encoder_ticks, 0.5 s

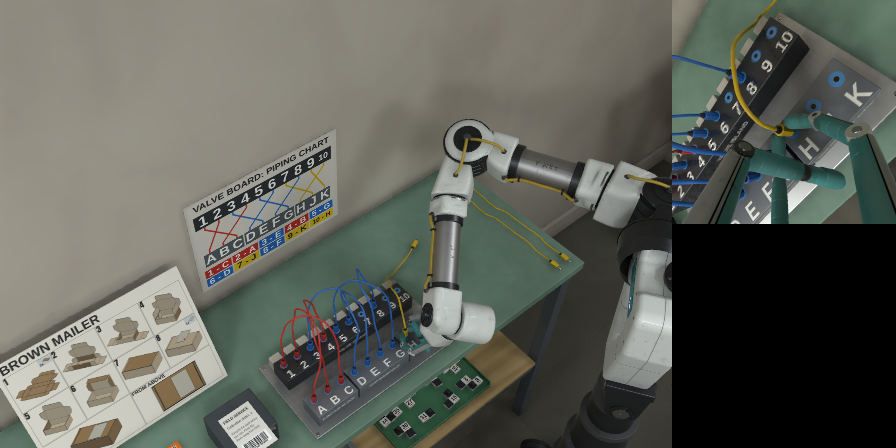R joints 94 13 -118 114 -124 92 133, 469 -64 73, 51 -32 -80, -73 33 -60, 37, tips 0 54 154, 11 0 200, -10 -1 199. Torso joints 396. Base. Camera 272 938 1565, 23 -63 -74, -95 -32 -2
3121,2198,709,3341,634,3093,3565,37,0,54,154,11,0,200,-10,-1,199,396,0,0,2048

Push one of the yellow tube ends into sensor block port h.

3121,2198,709,3340,634,3093,3565,40,0,53,154,-12,6,195,11,7,196,396,0,0,2048
